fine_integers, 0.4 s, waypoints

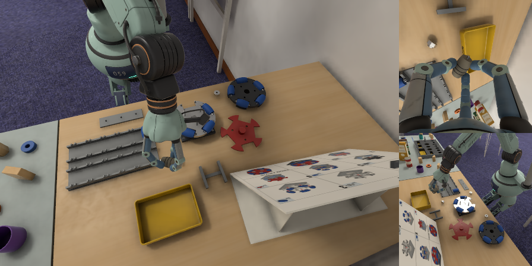R 606 182 121, 45 -6 -89, 78 -46 42, 26, tips 0 -27 147, 15 9 145, -15 9 145. Base. Camera 791 215 572, -49 11 -86, 17 98 3
60560,18152,12095,24051,14368,5247,2572,0,-2691,14656,1538,886,14513,-1547,905,14493,0,0,0

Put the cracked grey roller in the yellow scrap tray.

69709,14962,8685,26014,11507,4020,1052,0,-1370,14133,1211,-82,14203,-1247,107,14193,-27,-18,1
